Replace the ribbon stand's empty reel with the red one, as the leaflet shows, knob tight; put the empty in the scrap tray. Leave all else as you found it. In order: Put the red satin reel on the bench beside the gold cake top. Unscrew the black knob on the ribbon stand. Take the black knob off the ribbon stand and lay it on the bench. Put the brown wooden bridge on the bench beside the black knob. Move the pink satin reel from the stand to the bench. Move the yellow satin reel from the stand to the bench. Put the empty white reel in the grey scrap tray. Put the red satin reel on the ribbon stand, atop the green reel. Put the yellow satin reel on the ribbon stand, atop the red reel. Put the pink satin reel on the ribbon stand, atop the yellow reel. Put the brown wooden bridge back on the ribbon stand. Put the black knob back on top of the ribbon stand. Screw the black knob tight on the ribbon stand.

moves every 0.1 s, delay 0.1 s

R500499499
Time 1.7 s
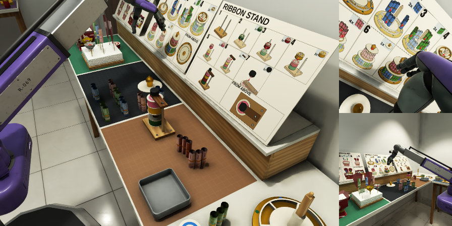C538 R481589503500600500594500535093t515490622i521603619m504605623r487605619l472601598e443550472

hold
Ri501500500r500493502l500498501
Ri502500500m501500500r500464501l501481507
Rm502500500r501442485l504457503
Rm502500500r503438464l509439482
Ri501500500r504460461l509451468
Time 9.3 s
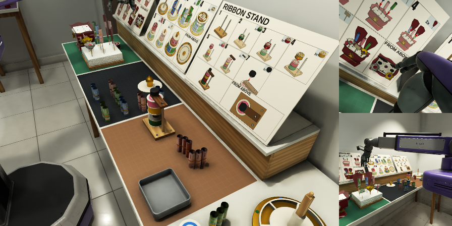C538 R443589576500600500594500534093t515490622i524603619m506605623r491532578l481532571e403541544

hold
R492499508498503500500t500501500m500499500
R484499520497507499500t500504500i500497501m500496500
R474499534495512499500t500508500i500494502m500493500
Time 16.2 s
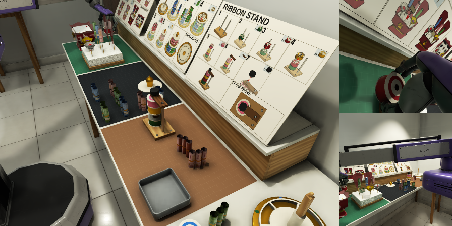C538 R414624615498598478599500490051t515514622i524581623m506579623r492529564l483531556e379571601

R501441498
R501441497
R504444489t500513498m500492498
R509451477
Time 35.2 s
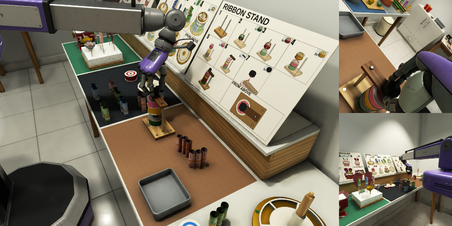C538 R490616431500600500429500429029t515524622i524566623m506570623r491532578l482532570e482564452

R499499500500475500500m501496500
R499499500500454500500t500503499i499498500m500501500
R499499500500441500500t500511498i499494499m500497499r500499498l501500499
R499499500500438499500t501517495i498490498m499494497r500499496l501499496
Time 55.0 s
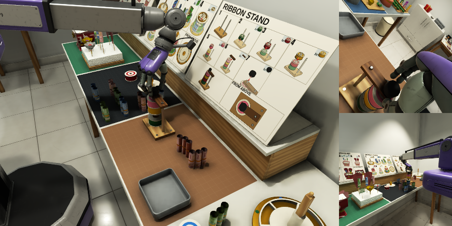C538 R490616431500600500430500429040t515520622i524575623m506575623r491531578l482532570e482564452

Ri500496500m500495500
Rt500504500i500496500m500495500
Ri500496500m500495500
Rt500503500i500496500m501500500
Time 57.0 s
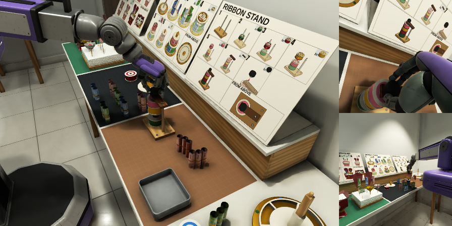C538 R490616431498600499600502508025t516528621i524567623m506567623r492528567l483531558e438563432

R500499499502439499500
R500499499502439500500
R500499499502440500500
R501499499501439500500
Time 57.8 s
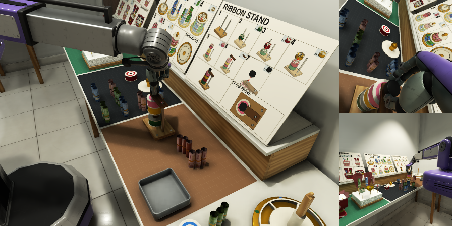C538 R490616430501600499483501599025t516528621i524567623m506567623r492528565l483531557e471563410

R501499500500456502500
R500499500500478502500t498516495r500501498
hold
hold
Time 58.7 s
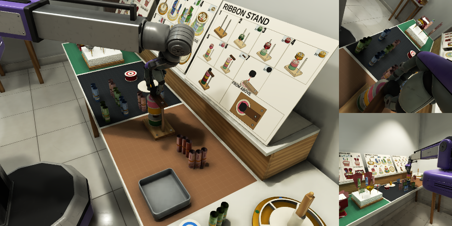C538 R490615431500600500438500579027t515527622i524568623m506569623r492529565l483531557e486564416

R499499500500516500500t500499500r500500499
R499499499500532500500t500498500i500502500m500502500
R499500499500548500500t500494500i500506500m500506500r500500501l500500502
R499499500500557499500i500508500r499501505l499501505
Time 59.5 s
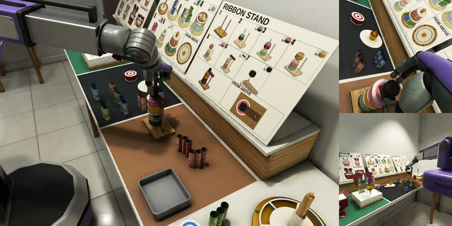C538 R490616431498600500544501590041t515520622i524576623m506575623r492530571l482531564e461563410

R499499500500559498500r500501503
R499499500499559498500r500501503l500501502
R498499501499558499500r500501503l500501502
R499498501499558499500
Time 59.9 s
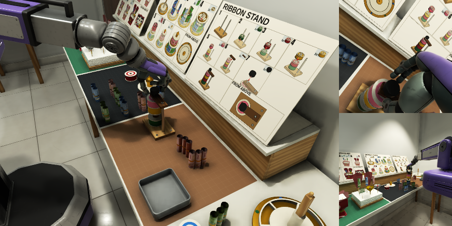C538 R490616430498600501595501530041t515520622i524576623m507575623r492531575l481532568e442563421

R500498501499557499500r500500502
R500499501498557499500l501500502
R500499500498558500500
R500499500498559500500
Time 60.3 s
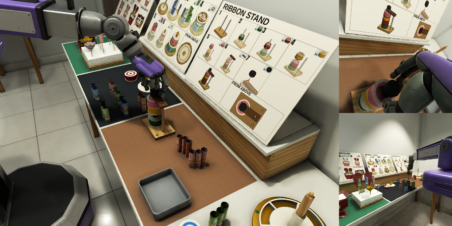C538 R490616431499600502589502454041t515520622i524576623m507575623r492531578l482533570e438563439

R500499499498560500500
R500499500498560500500
R500498500498559501500
R500498500499559501500
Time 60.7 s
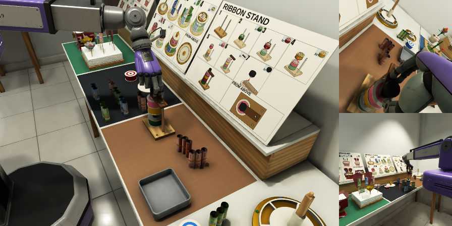C538 R490616431501600502527501404041t515520622i524576623m507575623r492531578l482532570e451563453

R500499499499559501500
R500499500499559502500
R500499500500557502500
R500498500500539502500
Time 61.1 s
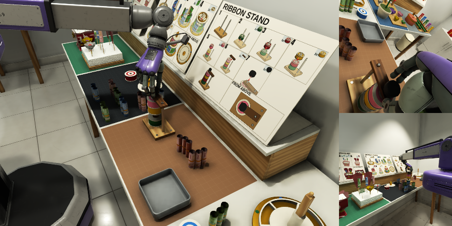C538 R490616431501600500449501414041t515520622i524576623m507575623r492531578l482532570e473563456

R500498499500517502500
hold
hold
R499499499500500500500t500501500i499499500m500499500
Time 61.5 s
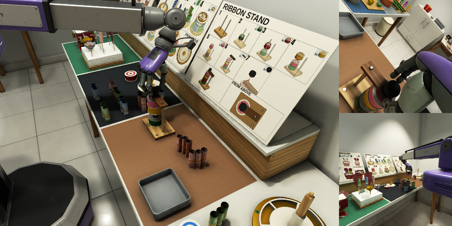C538 R490615431500600500430500429041t515520622i524576623m507575623r492531578l482532570e482563452

Rt500505500i499495500m500496500
hold
R499499500t500504500i500495500m500496500
Rt500504500i500495500m500496500
Ri500495500m500496500
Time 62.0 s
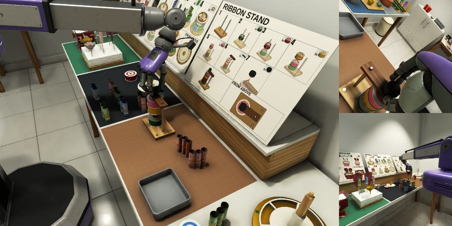C538 R490615431500600500430500429031t515525622i523570623m507570623r492531578l482532570e482563452

Rt500501500i500495500m500496500
Rt500501500i500499500m500499500
Rt501509498i500496499m500497499r500499498l500500499
Rt501516495i499493498m499494497r500499496l501499496
R499499500500497500500t502519494i499491498m499492497
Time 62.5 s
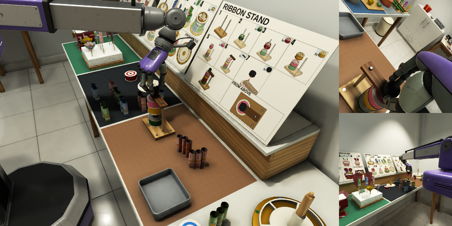C538 R490615431500600500430500429027t515526622i524567623m507568623r492531578l482532570e482563452

R499499500500479500500t501518494i499490498m499491497r500499496l502499496
R499499500500457500500r500499496l502500496
R498499500500443499500r500499496l501500496
R498499499500439499500r500499496l501499496
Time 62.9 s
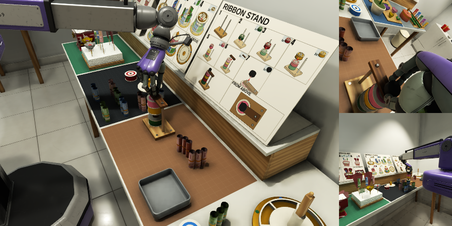C538 R490616431500600500461500408025t516528621i524566623m506568622r492530573l484531564e476563455

R499499499500440499500r500499496l500499496
R499499499500439499500r500499496l500499496
R499499499500439499500r500499496
R499499499500439499500r500499496l500500498
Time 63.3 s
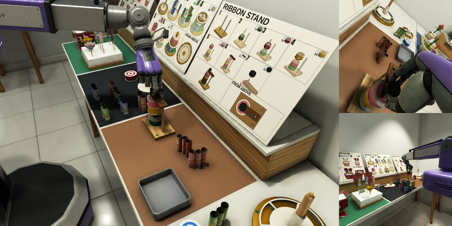C538 R490616431499600501541501409025t516527622i524566623m505567622r492529569l483530559e454563454

R499499499500439499500
R499499499500441498500t500518494r500500497l500501499
R499499498501442498500
R499499498501443499500
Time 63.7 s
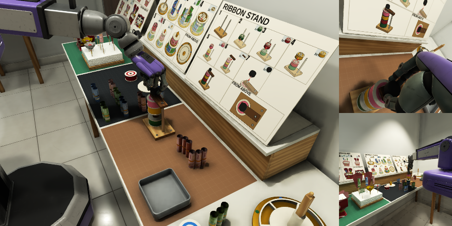C538 R490616431499600500595501469024t516527622i524566623m505567622r492528565l483531557e439563441

R499499498501442499500i498491498r500501498
R500499498501440499500
R500499498502439499500
R500499498502439500500
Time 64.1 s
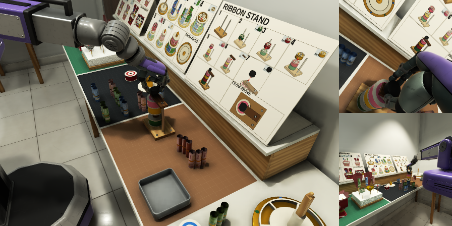C538 R490615431499600499588501547025t516527622i524566623m505567622r492529564l483531556e441563423

R501499498502439500500t499517495m501492498
R501499498501439500500
R501499499501439501500
R501500499501439501500
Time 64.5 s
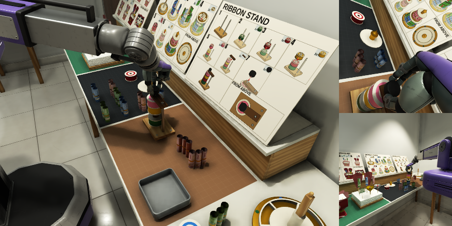C538 R490615431501600499524501597025t516527622i524566623m506567623r492529564l483531556e459563411

R501500499501439501500
R500499499500440501500
R501499500500456502500
R501499500500478502500
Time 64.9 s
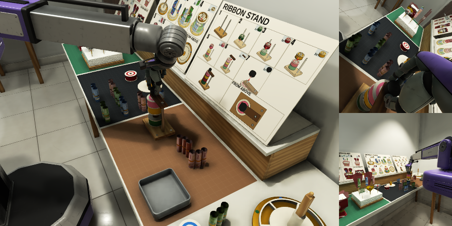C538 R490615430501600500446501584025t516528622i524566623m507568623r492529564l483531556e481563413

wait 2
Rt499515495
Rt499507498i499496499m500496499
R500499500500501500500t500499500i500501500m500501500r500500499
R500499500500503500500r500501500
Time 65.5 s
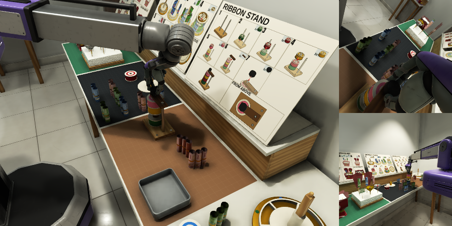C538 R490615430500600500438500578025t516527622i524567623m507568623r492529564l483531556e486563416

R500499500500508500500t500499500i500501500m500501500r499500500
R500499500500516500500m500501500r499500500
R499499500500532500500t500498500i500502500m500502500r500499500
R499499500500548500500t500495500i500506500m500505500r500500502l500500502
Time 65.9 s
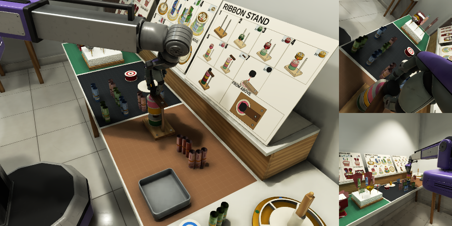C538 R490615431500600499447500585029t516526622i524569623m507570623r492529565l483531557e484563415

R499499500500557500500t499494500i499507500r500501507l500500508
R498499499501559499500t499496500i500504500r500501506l500500505
R498499500500559499500l500501508
R498499500500559499500r499501503
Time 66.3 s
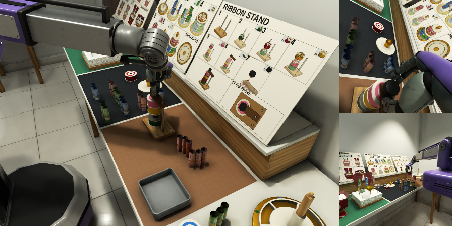C538 R491615430498600500515501599040t515521622i524576623m507575623r492529570l483531562e466563410

R499499500500559499500m500500499r499501503l499501504
R499499500500559498500r499501503l500501502
R499498500499558498500r500501503l500501502
R499498501499558499500r500501503l500501502
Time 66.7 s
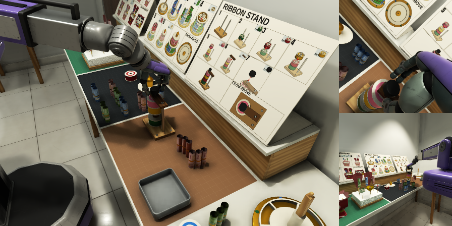C538 R490616430498600501582501557040t515520622i524575623m507575623r491531574l482532566e446563417

R499499501499558499500
R499499501498557499500l500500503
R500499501498557499500r500500501
R500498500498559500500
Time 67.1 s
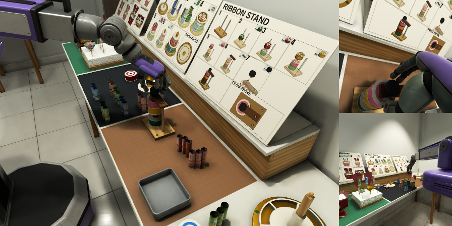C538 R490616431499600502598502482040t515520622i524575623m507575623r491532577l482533569e438563434

R500499500498559500500
R500499499498560500500
R500499500498559500500
R500498500499559501500
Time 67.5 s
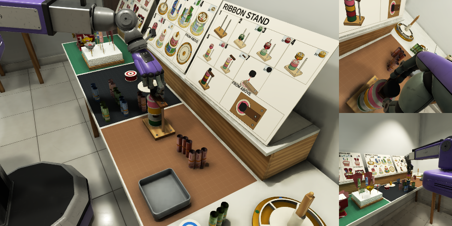C538 R490615431500600502555501416040t515520622i524575623m507575623r491532578l482532570e447563451

R500498500499559501500
R500498499499559501500
R500499500499559502500
R500499500499557502500
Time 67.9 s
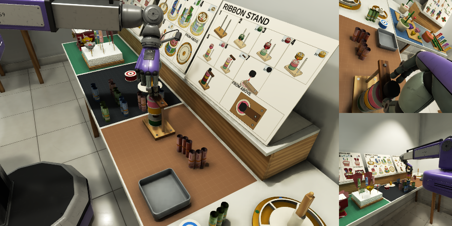C538 R490615431502600501477501403040t515520622i524575623m507575623r491532578l482532570e467563457

R500498499500539502500
R499498499500518501500
R499498500500504501500
R499499500
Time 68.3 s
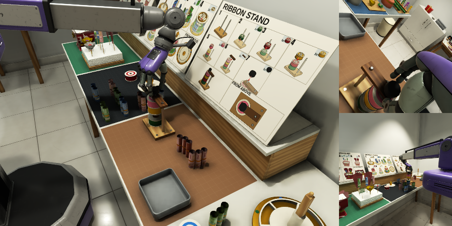C538 R490615431501600500430500429040t515520622i524575623m507575623r491532578l482532570e482563452

hold
Rt500503500i500495500m500498500
Rt500505500i500493500m500496500
Ri500493500
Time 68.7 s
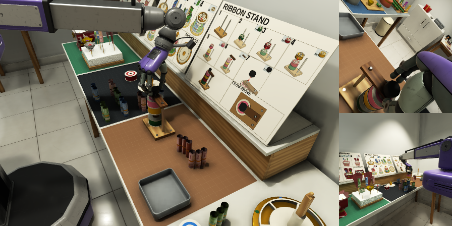C538 R490615431500600500430500429039t515521622i524574623m507575622r491532578l482532570e482563452

Rt500504500i500493500m500496500
Rt500504500i500493499m500496500
Ri500496499m500496500
R499499500500490500500t500499500i499498499m500496500
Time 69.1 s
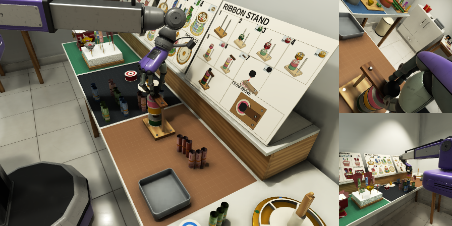C538 R490615431500600500430500429028t515525622i524567623m507569622r491532578l482532570e482563452

R499500500501468500500t500502500i499498500m499500500
R499500500500449500500t500507498i499495499m500499499r500499498l501500499
R499499500500440499500t501512497i499492499m500497499r500499496l501499496
R499498500500438499500m500496499l502499496
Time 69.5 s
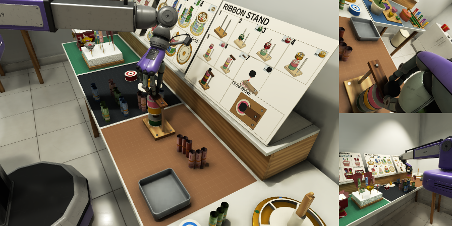C538 R490615431500600501460500408027t515525622i524567623m506568623r491531578l482532570e473563456

R499498500500439499500t500511497m500495499r500499496l502499496
R499499499500439499500r500499496l502500496
R499499499500439499500r500499496l501499496
R498498499500440498500r500499496l501499496
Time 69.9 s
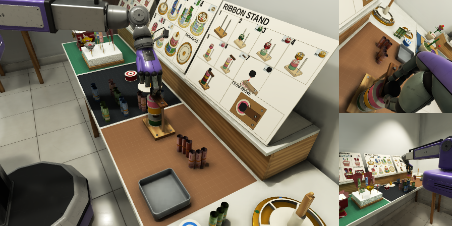C538 R490615431499600501542501409025t515526622i524566623m506568623r492530574l483531565e451563453

R498499499500441498500r500499496l500499496
R498499499501442498500
R499499498501442499500r500499496l500500498
R499498498501442499500r500499496l500501498
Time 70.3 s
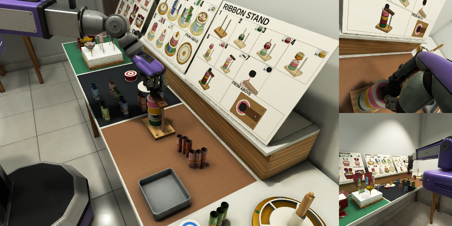C538 R490615431499600500595501468025t515527622i524566623m507568623r492529570l483530560e438563439

R500498498501440499500
R500499498502439499500r500500496
R500499499502439499500
R500499499502439500500
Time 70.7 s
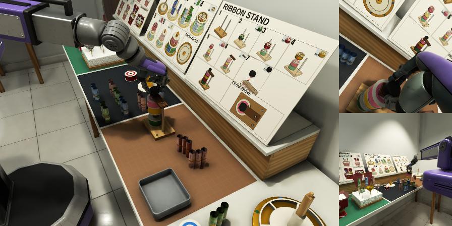C538 R490615431499600499588501547025t515527622i524566623m507568623r492528566l483531557e443563421

R500499499501439500500
R501499498501439501500
R501499499501439501500
R501499499501438501500
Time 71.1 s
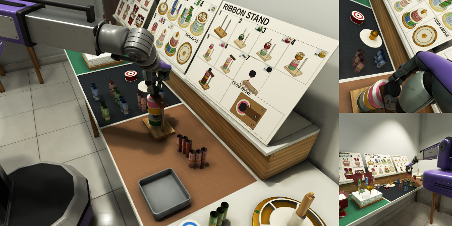C538 R490615431500600499525501597025t515527622i524566623m507568623r492528565l483531557e462563410

R500499499501439501500
R501498500500446501500
R501496500500467501500
R500495500
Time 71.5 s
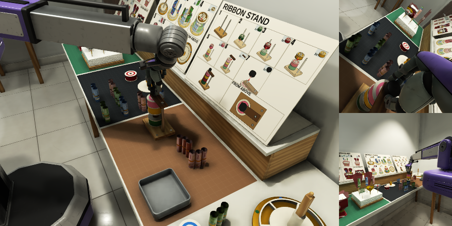C538 R490615430501600500447501585025t515527622i524566623m507568623r492528565l483531557e483563414

hold
R500498500500500501500
Rt501509498r500501498l501500500
Rt500506499i499495499m500497499l501500501
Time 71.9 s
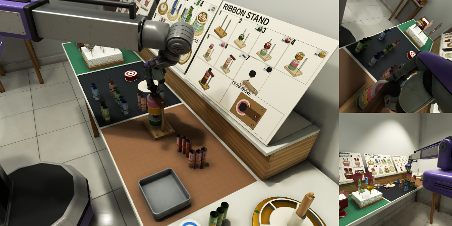C538 R490614431500600500438500578025t515527622i524566623m507568623r492528565l483531557e486562416

hold
R499495500r500501499l500500503
R499491500i499496499r500501500
R495486499500504500500r499500501l500500503
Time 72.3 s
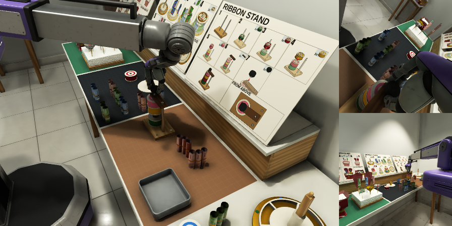C538 R490614431499600500438500578026t514526622i524565623m507568623r492529565l483531557e486562416

R488484497500509500500t501506498l501500503
R478486495500514500500m500498499r499500501
R469493493500517500500i500497500l501500503
R464498492500519500500
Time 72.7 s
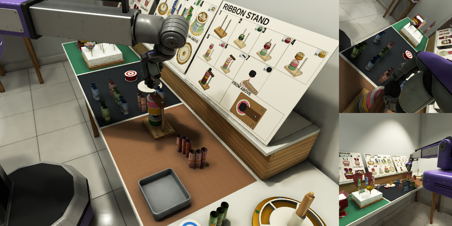C538 R486609430500600500446500584026t514526622i524565623m507568623r492529567l483531559e480558414

R463499492500520500500t502507498i499496499r500500499
R465501493500520500500i499495499m499497499r500500498l501500501
R468505493500520500500t502508499m499496499r500500497l501500500
R473510494500519500500l501500499
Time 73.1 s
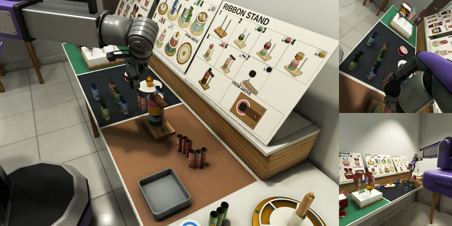C538 R473608427500600500471500596026t515526622i524565623m506568622r492529568l483531561e460557408

R477514495500519500500m500497499r500500497
R482520496500519500500t500508498r500500497
R485525497500520500500
R490529498500520500500
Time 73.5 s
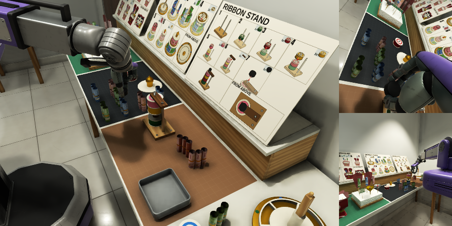C538 R463614425500600500497500600026t515526622i524565623m506567622r492529567l483531559e444562406

R494534499500519500500
R498537500500519500500
R500538500500519500500
R500538500499520499500
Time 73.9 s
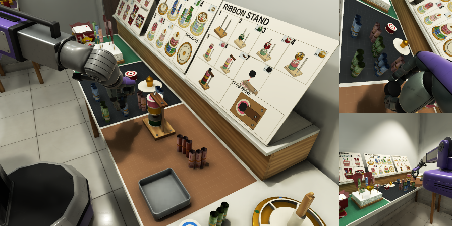C538 R460628424499600501524500597026t514526622i524565623m506568622r492529566l483531559e435573405

R500538500499519499500
R499534500500517499500
R499528500500514500500
R499521500500509500500
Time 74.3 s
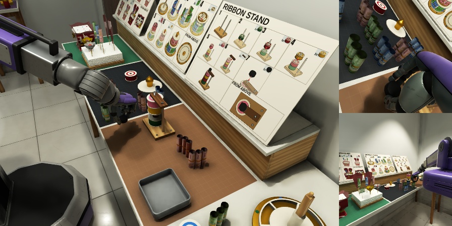C538 R461643424499600501549500587026t514526622i524565623m506568622r492529566l483531559e428586407

R500518501499505499500
R500511500t501506498
R499504500500500500500t501505498i499496499m500498499r499500499l501500502
R499500500t501505499r499500500
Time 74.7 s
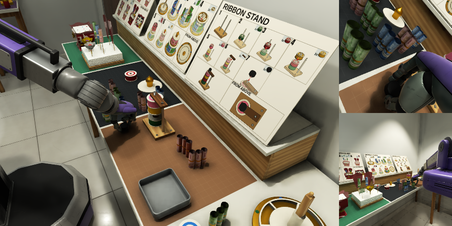C538 R461651424500600500556500583026t514526622i524565623m506568622r492529566l483531559e426592408

Rr499500501l500500503
Rt501506499i499497500m500499500
Rt501504499i500498500l500500501
Rt500501500i500499500m500499500r500500499l501500499
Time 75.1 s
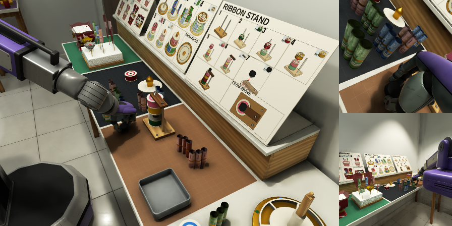C538 R460651424499600501556500583026t514525622i524565623m506567622r492529568l482531560e426592408

R500499500500501500500t500499500i500500499m500500499
Rm500501500
Rt500499500i500501500
Rt500499500i500502500m500502500
